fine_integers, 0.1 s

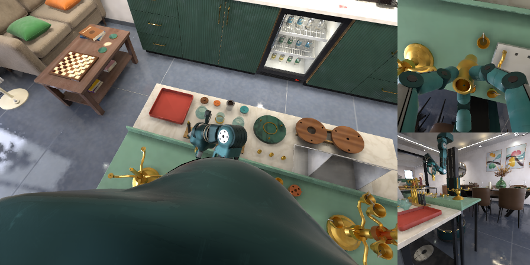R 348 94 1070, 1 17 -98, -37 -91 -16, 18, tips 0 -16 151, 15 8 152, -17 10 152. Base. Camera 91 18 1718, 44 13 -89, 28 -96 0
34757,9368,107016,-29141,5636,393,1832,0,-1617,15112,1467,847,15158,-1669,963,15212,0,0,0

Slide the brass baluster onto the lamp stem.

33238,13437,108515,-29236,3675,447,390,-100,-411,14513,-734,246,13959,722,-231,13722,-2,0,3
